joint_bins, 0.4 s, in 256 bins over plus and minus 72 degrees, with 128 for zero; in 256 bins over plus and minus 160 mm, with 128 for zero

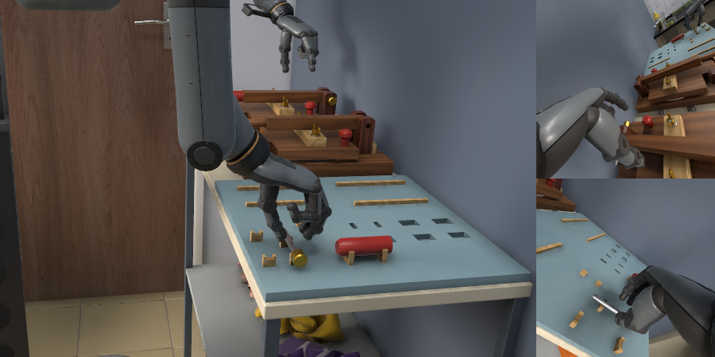R joints 43 104 -122 115 -59 -40 161, 312 -426 860, 14 -2 -99, 97 -19 14, 22, tips 16 28 123, 25 66 125, 6 66 124, -13 40 67. L joints 51 59 -53 73 119 -52 -63, 652 235 979, 8 -19 -98, -38 90 -21, 56, tips 17 3 124, 28 -95 125, 6 -44 75, -13 -41 66. Torso joints 767. Base. Camera -91 -1167 1246, 41 85 -34, 91 -41 6

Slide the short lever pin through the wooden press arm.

125 121 129 123 130 125 128 32 128 132 128 127 123 128 128 125 128 128 128 128 128 128 128 128 128 128 128 148 128 128 128 128 128 128 128 128 128 128 128 128 128 128 128 128
